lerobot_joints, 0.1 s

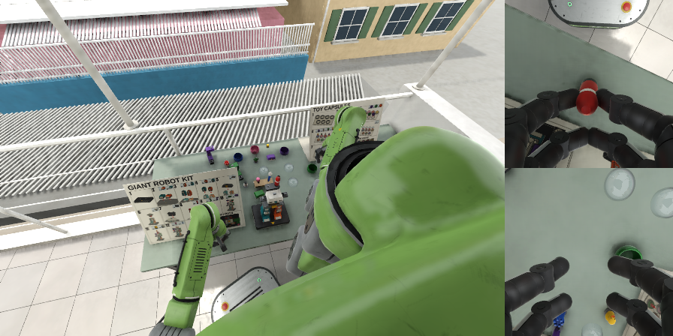R joints 58 -4 66 45 128 137 76, 322 -586 185, 0 0 -100, 99 -11 0, 32, tips 19 -24 146, 18 24 147, -18 23 146, -18 -24 147. L joints -41 -11 22 91 134 128 87, 340 -31 53, 1 0 -100, -2 100 0, 9, tips 19 11 146, 18 -14 146, -18 -5 143, -18 5 142. Torso joints 830. Base. Camera 93 -42 846, 48 -32 -82, -55 -84 0
{"right_j1.pos": 58.2, "right_j2.pos": -3.6, "right_j3.pos": 65.7, "right_j4.pos": 45.1, "right_j5.pos": 128.0, "right_j6.pos": 137.1, "right_j7.pos": 76.2, "right_grip.pos": 26, "right_thumb_x.pos": 18.5, "right_thumb_y.pos": -23.9, "right_thumb_z.pos": 146.5, "right_index_x.pos": 18.4, "right_index_y.pos": 24.3, "right_index_z.pos": 146.7, "right_middle_x.pos": -18.4, "right_middle_y.pos": 23.5, "right_middle_z.pos": 146.3, "right_ring_x.pos": -18.4, "right_ring_y.pos": -24.0, "right_ring_z.pos": 147.0, "left_j1.pos": -41.4, "left_j2.pos": -10.7, "left_j3.pos": 22.0, "left_j4.pos": 91.3, "left_j5.pos": 134.2, "left_j6.pos": 127.9, "left_j7.pos": 87.0, "left_grip.pos": 7, "left_thumb_x.pos": 19.0, "left_thumb_y.pos": 11.3, "left_thumb_z.pos": 145.5, "left_index_x.pos": 18.4, "left_index_y.pos": -13.8, "left_index_z.pos": 145.8, "left_middle_x.pos": -18.4, "left_middle_y.pos": -4.8, "left_middle_z.pos": 142.6, "left_ring_x.pos": -18.4, "left_ring_y.pos": 5.0, "left_ring_z.pos": 142.3, "t1.pos": 830.2, "forward.pos": 0.0, "left.pos": 0.0, "turn_left.pos": 0.0}

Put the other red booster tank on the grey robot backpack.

{"right_j1.pos": 58.2, "right_j2.pos": -3.5, "right_j3.pos": 65.7, "right_j4.pos": 45.0, "right_j5.pos": 128.1, "right_j6.pos": 137.1, "right_j7.pos": 76.2, "right_grip.pos": 26, "right_thumb_x.pos": 18.5, "right_thumb_y.pos": -24.0, "right_thumb_z.pos": 146.4, "right_index_x.pos": 18.4, "right_index_y.pos": 24.9, "right_index_z.pos": 146.3, "right_middle_x.pos": -18.4, "right_middle_y.pos": 23.3, "right_middle_z.pos": 146.4, "right_ring_x.pos": -18.4, "right_ring_y.pos": -23.9, "right_ring_z.pos": 147.0, "left_j1.pos": -43.3, "left_j2.pos": -9.6, "left_j3.pos": 25.9, "left_j4.pos": 90.8, "left_j5.pos": 128.8, "left_j6.pos": 136.0, "left_j7.pos": 86.1, "left_grip.pos": 0, "left_thumb_x.pos": 17.9, "left_thumb_y.pos": -13.0, "left_thumb_z.pos": 132.2, "left_index_x.pos": 18.4, "left_index_y.pos": 21.7, "left_index_z.pos": 124.4, "left_middle_x.pos": -18.4, "left_middle_y.pos": 21.6, "left_middle_z.pos": 125.7, "left_ring_x.pos": -18.4, "left_ring_y.pos": -20.1, "left_ring_z.pos": 126.5, "t1.pos": 830.2, "forward.pos": -0.1, "left.pos": 0.1, "turn_left.pos": 0.0}
